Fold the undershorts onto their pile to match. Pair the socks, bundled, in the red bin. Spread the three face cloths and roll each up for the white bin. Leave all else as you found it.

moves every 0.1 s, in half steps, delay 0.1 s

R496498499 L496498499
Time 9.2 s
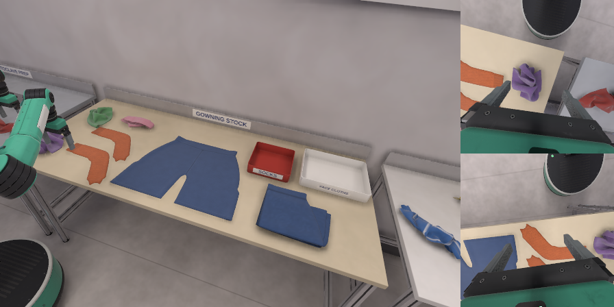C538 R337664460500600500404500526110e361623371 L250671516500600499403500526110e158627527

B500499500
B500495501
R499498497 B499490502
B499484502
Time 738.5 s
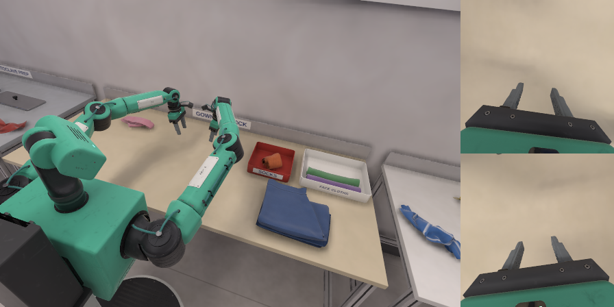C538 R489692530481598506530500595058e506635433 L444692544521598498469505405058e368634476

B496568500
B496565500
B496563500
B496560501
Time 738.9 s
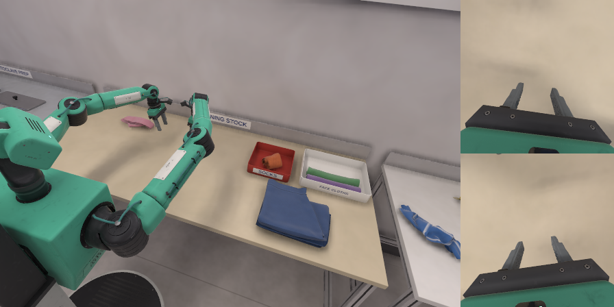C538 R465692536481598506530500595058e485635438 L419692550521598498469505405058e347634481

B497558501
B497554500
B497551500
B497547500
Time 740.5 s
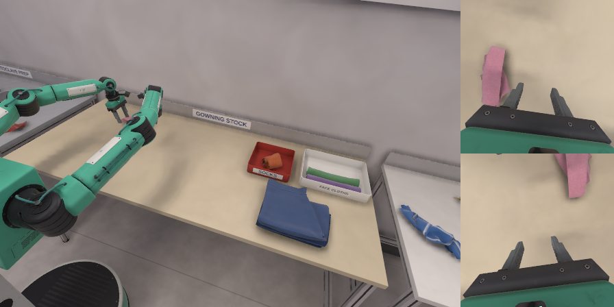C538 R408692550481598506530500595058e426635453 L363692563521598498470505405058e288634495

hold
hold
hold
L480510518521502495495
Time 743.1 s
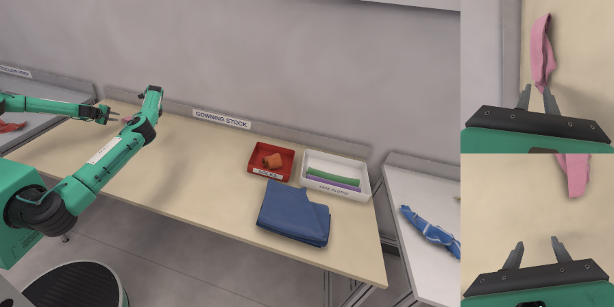C538 R408692550481598506530500595058e426635453 L342705589546554571471584455026e247639498

L514524509511508510500
L513520511513508511500
L512516509514508509500
L512514509512508509500
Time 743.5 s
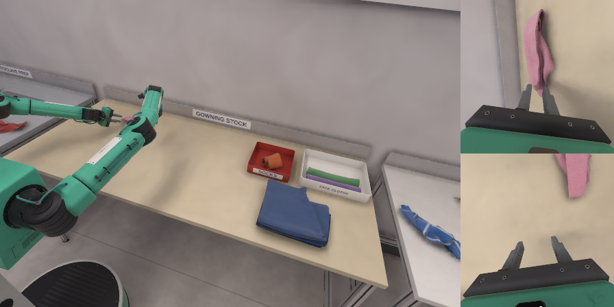C538 R408692550481598506530500595058e426635453 L345710592546551572462585464023e252645500

L511508510512508509500
L508506512512508509500
L508502512e518520503
L508500512504502501500e518522503
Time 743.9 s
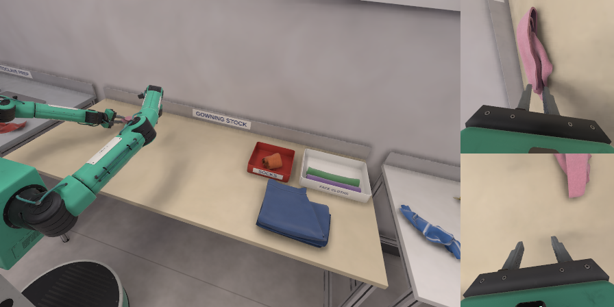C538 R408692550481598506530500595058e426635453 L348712594547548574455585473023e254647500

L507502509e522518504
L507500511500500500500e526510503
L505498508e525500501
L504500508e523502500
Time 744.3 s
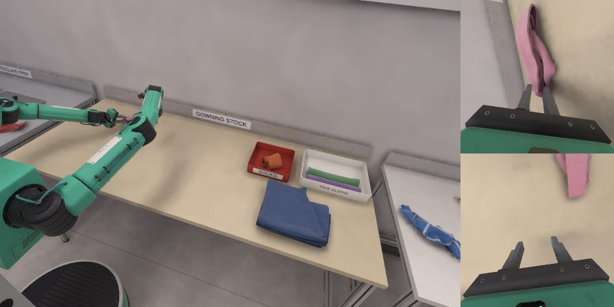C538 R408692550481598506530500595058e426635453 L349713597548548574454585474023e257650501

L504496508
L504496506
L502496505
L502496505
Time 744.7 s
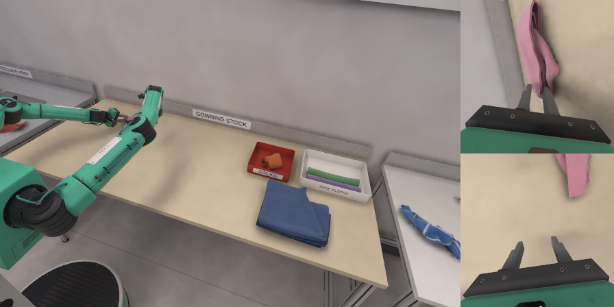C538 R408692550481598506530500595058e426635453 L350713599548548574454585474023e260650501

L502494505
L505494504
L502492505
L500492504
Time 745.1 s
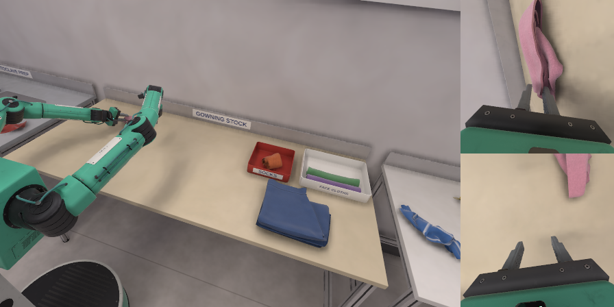C538 R408692550481598506530500595058e426635453 L351712601548548574454585474023e262649501

hold
hold
L500498496
hold
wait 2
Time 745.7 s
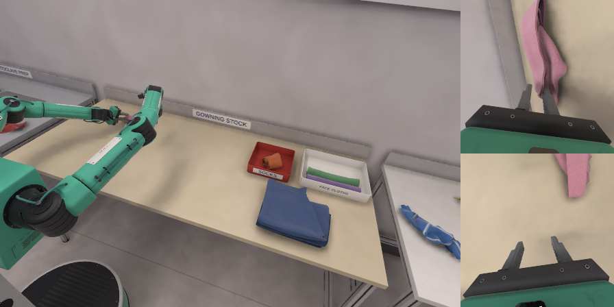C538 R408692550481598506530500595058e426635453 L351711602548548574454585474023e264648501

L500500496
L500500494
hold
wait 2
L501498503
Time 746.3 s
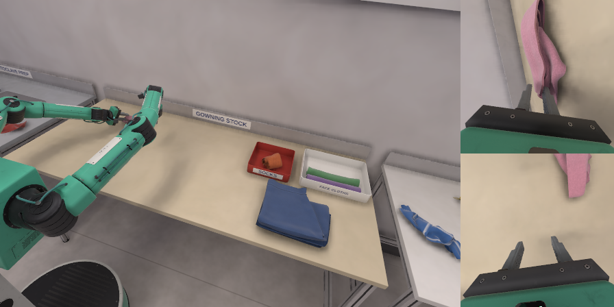C538 R408692550481598506530500595058e426635453 L352711602548548574454585474023e263648501

L504496508
L504494506e523508502
L501496503500500500491e516510502
L496500499e510510502
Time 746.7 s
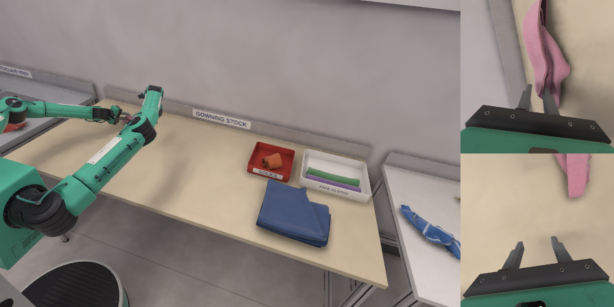C538 R409692550481598506530500595058e426635453 L353711604548548574454585474023e266648501

L497502497500500500489e509506499
L496504494e506508500
L496506494500500500495e504510500
L494506493
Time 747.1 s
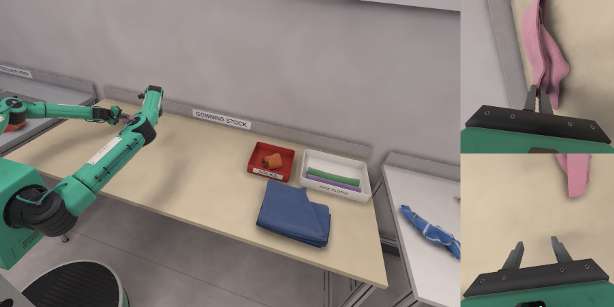C538 R408692550481598506530500595058e426635453 L352712604548548574454585474003e265650501

hold
hold
L500500496
hold
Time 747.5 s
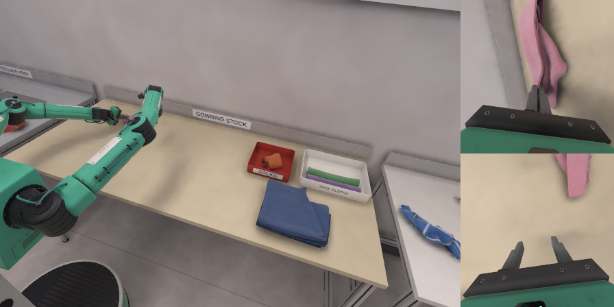C538 R408692550481598506530500595058e426635453 L351713604548548574454585474003e264650501

hold
hold
R497496490501502503500 L499486491495496502500e519482501
R495494483502502505497 L498474489488494504500e518464496
R495492479504502506500 L499462487483492505500e515464495
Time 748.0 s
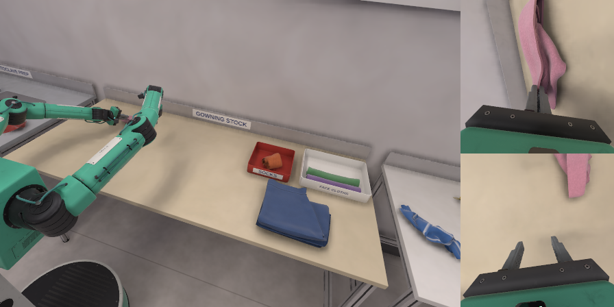C538 R408692549481598506530500595058e427635452 L351712604547549573454585472003e265649501

R496492477504502506500 L497462484483492505500e508476496
R493492478502502507500 L498458482484492503500
R494492476502502507497 L497456480483492505500
R493492474504504508500 L496450475481492506500
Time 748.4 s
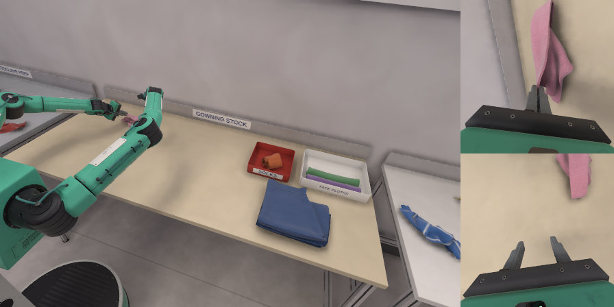C538 R407691545476597509532499595055e434633448 L351704602541558570454580460003e266641500

R491488471505504510500 L495444473479490505500
R489488466504504512500 L492436469479490505500
R489488466504504512496 L492430465478490507500
R490488464505504510500 L489426460478490507500
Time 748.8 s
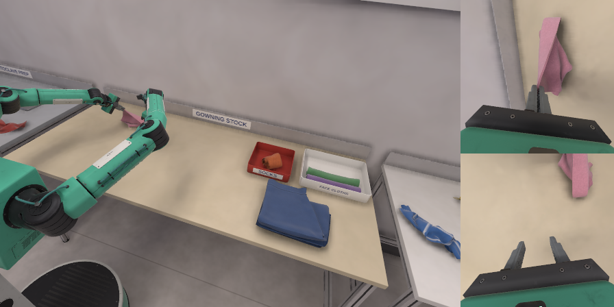C538 R405689540470595512534499594052e442632441 L350693597534569563455571446003e265634499

R489486462507504511497 L491424456478490507500
R489486462506504513500 L490422453478490507500
R489488462504504512500 L488422451478490507500
R490488464504504512500 L488428453480490508500
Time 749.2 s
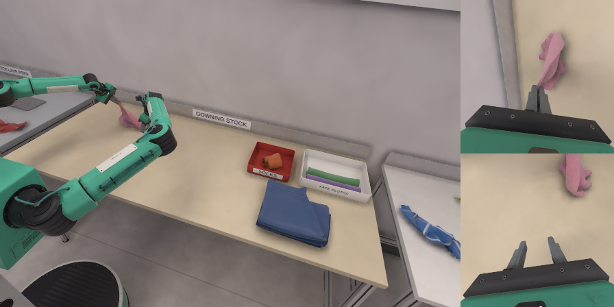C538 R403687532463591517538498593045e451631433 L348677588526580554456559433003e264624496

R489488466505504510497 L486430452480490508500
R490490469505504510500 L488432451481490506500
R490490469503504510500e520500475 L486434450483492506500
R490490469503504510500 L487436448483492505500e511464483
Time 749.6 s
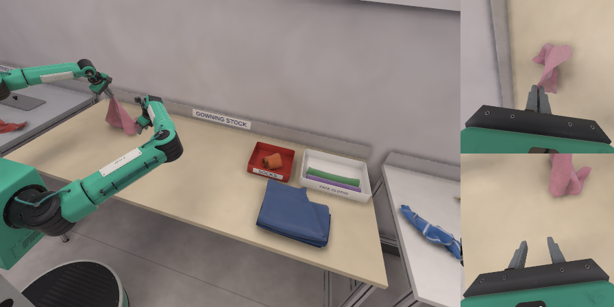C538 R401685525456587522541498591042e458632426 L346662578519588543459547422003e265615493

R490488471504504508496 L487434444483492505500
R490490471504502508500 L486434441485494505500
R491490471505502508500 L484436441485494505500
R493490474503504510500 L484440441483492505500
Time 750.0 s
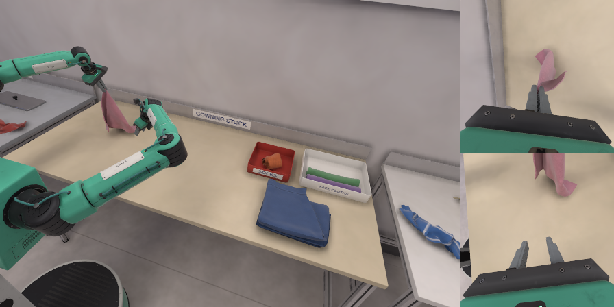C538 R399683519452584525543498590038e462631419 L344648567513593534461536415003e264606488

R491490473503504510497 L486442439483492505500
R491490473504504508500 L486446441485494505500
R490490475505502508500 L484450441485494505500
R491490478505502510500 L484456441483494505500
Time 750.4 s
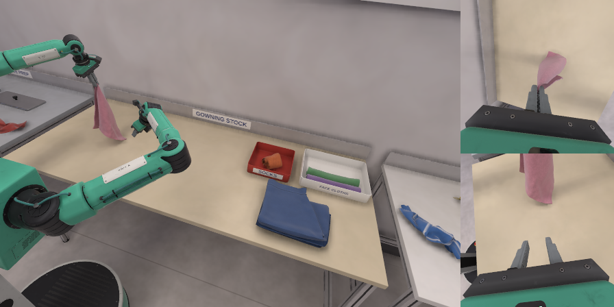C538 R398681514447580529546499589035e467633413 L341636555509597524465526410003e263600484

R492492476503504510497 L485462443483494505500
R493492478502504507500 L485466448485494505500
R493492478502502505500 L485468448490496505500e497480486
R492492480502502505500 L485472449492498504500e490480486
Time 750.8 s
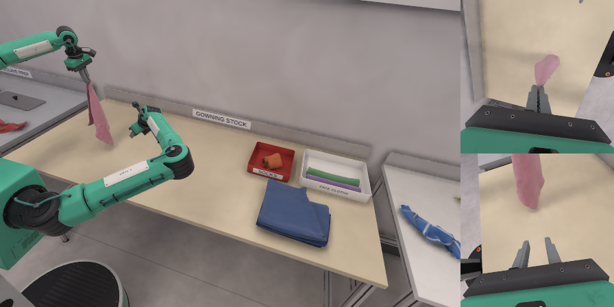C538 R397680509443576532548499588032e470634408 L338628543505599513469514406003e262596481

R492492480502502505500 L485472448493498502500e490484488
R492492480502502505500 L485476449491498501500e491490490
R494492483502502505497 L486476450490498503500
R494492483502502505500 L486480452490498503500
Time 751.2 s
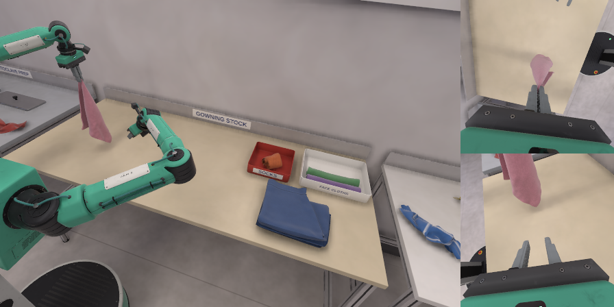C538 R395679505441573535550499587032e472635404 L336622532503600508470509405003e258591478

R495494485504502506500 L486482452492498504500
R493494485504502506500 L486486452493498502500
R495494485502502505500 L489490455493498502500
L491494471493498502500
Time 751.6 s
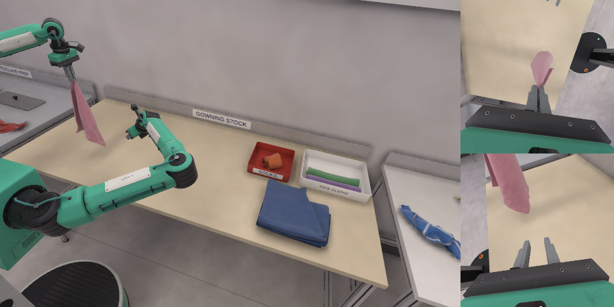C538 R395678502438569537551499586029e474637400 L333619522501600503471503404003e255589475

hold
hold
R498498499
hold
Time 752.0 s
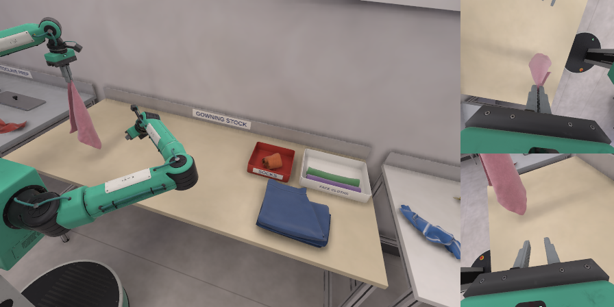C538 R394677502437568538552500586029e474637399 L333618519500600500472500404003e254589475

hold
R496498499 L494496498
R497498501
hold
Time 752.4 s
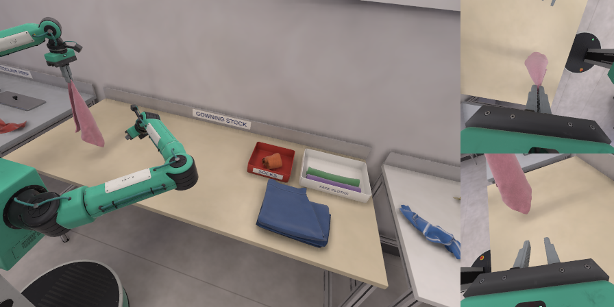C538 R394677501437568538552500586029e474637399 L332618519500600500472500404003e254588475

hold
hold
hold
hold
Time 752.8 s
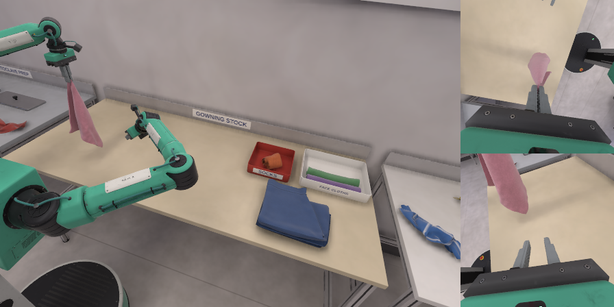C538 R394677502437568538552500586029e474637399 L332618519500600500472500404003e254588475

hold
hold
hold
hold
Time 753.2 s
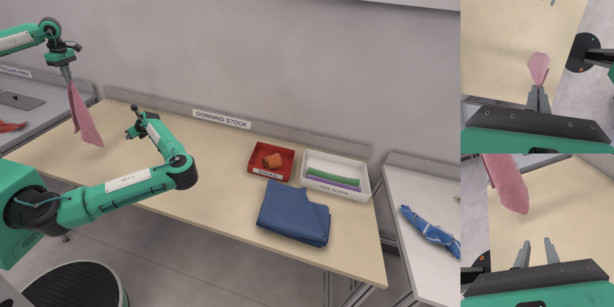C538 R394677502437568538552500586029e474637399 L332618519500600500472500404003e254588475

hold
hold
hold
hold
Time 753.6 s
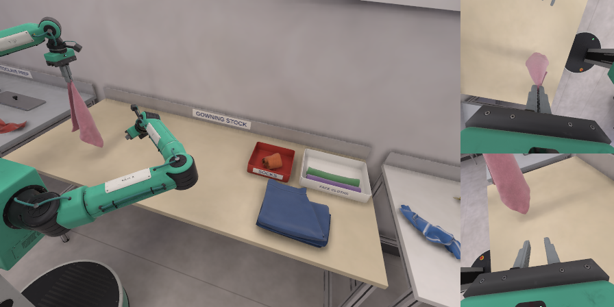C538 R394677502437568538552500586029e474637399 L332618519500600500472500404003e254588475

hold
hold
hold
hold
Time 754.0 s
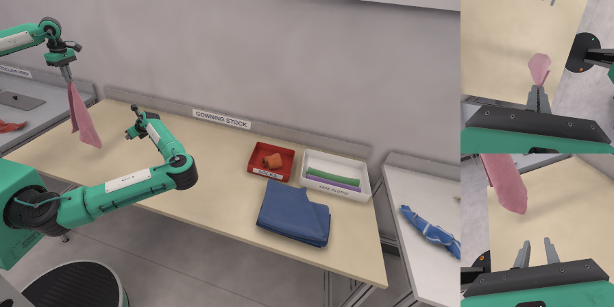C538 R394677502437568538552500586029e474637399 L332618519500600500472500404003e254588475

hold
hold
hold
hold
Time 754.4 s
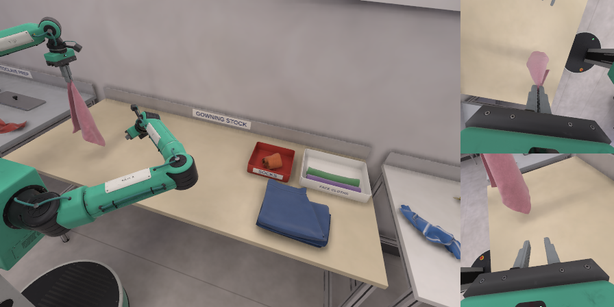C538 R394677502437568538552500586029e474637399 L332618519500600500472500404003e254588475

hold
hold
hold
hold
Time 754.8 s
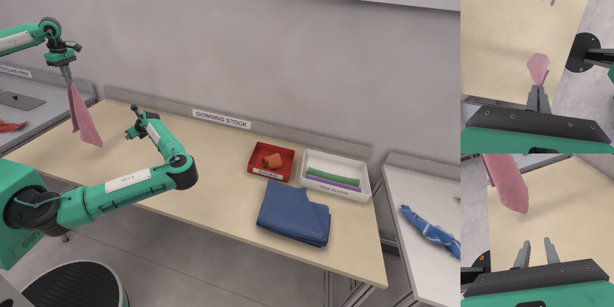C538 R394677502437568538552500586029e474637399 L332618519500600500472500404003e254588475

hold
hold
hold
hold
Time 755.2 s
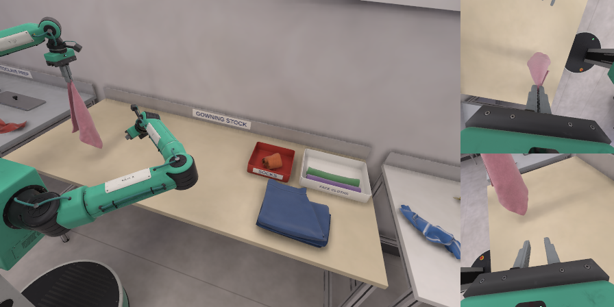C538 R394677502437568538552500586029e474637399 L332618519500600500472500404003e254588475

hold
hold
hold
hold
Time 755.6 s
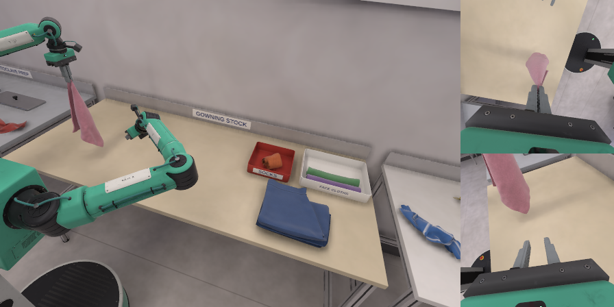C538 R394677502437568538552500586029e474637399 L332618519500600500472500404003e254588475

hold
hold
hold
hold
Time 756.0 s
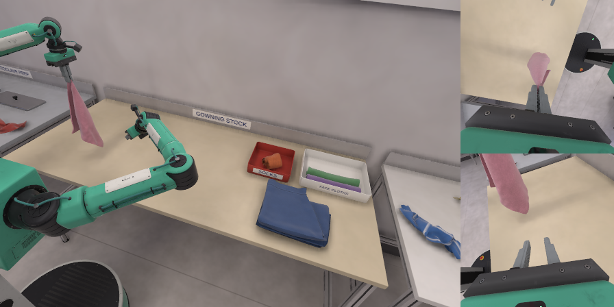C538 R394677502437568538552500586029e474637399 L332618519500600500472500404003e254588475

hold
hold
hold
hold
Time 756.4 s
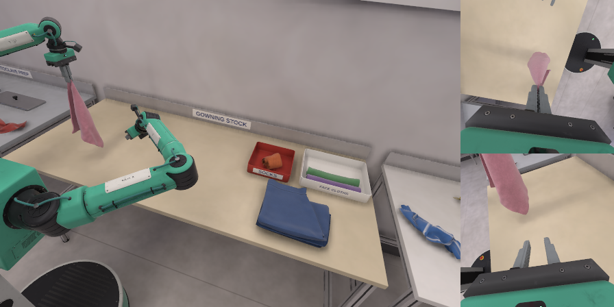C538 R394677502437568538552500586029e474637399 L332618519500600500472500404003e254588475

hold
hold
hold
hold
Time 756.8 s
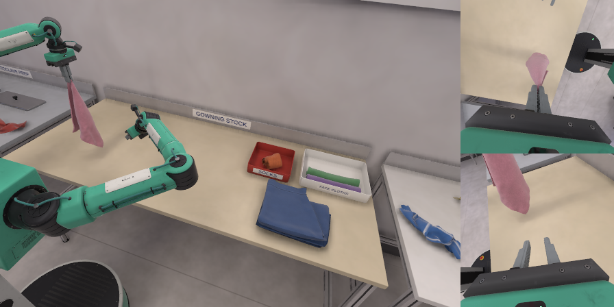C538 R394677502437568538552500586029e474637399 L332618519500600500472500404003e254588475

hold
hold
hold
hold
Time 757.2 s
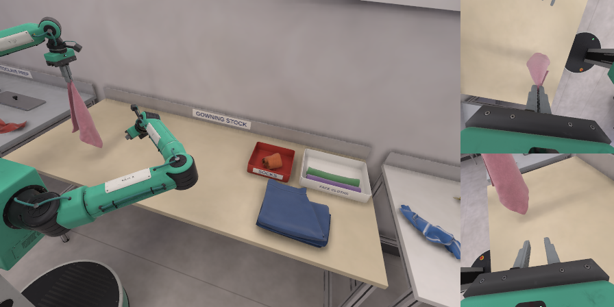C538 R394677502437568538552500586029e474637399 L332618519500600500472500404003e254588475

hold
hold
hold
hold
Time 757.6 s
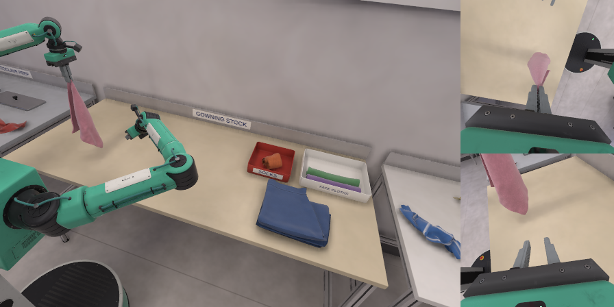C538 R394677502437568538552500586029e474637399 L332618519500600500472500404003e254588475

hold
hold
hold
hold
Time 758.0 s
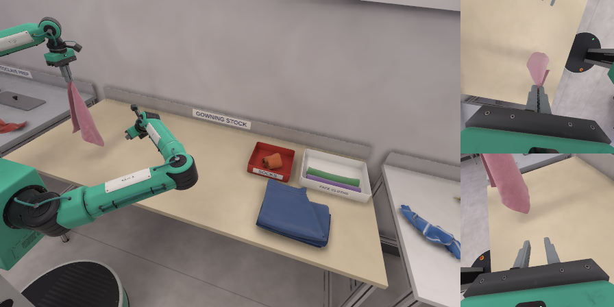C538 R394677502437568538552500586029e474637399 L332618519500600500472500404003e254588475

R484496498501500503500e497498508 L497498497500488500500
R469494497504500506500e497498509 L497498497500474500500
R462492494504502508500e497498509 L497498497500470500500
R462492494504502508500e497500509 L496500499500470500500
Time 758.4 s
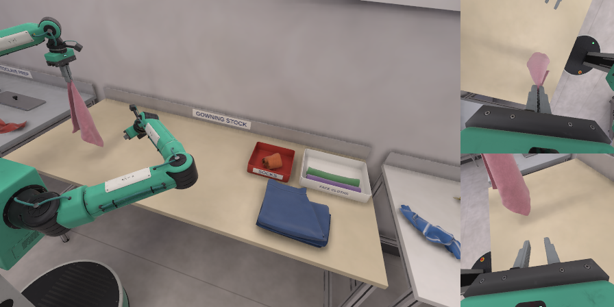C538 R390677502436566539552500586029e474636400 L332618519500600500483500401003e253587474

R465492496506502507500 L498498499500470500500
R465492496506502507500 L498498499500470500500
R465492496504502506500 L499498497500470500500
R463492495504500506500 L497498497501470498500
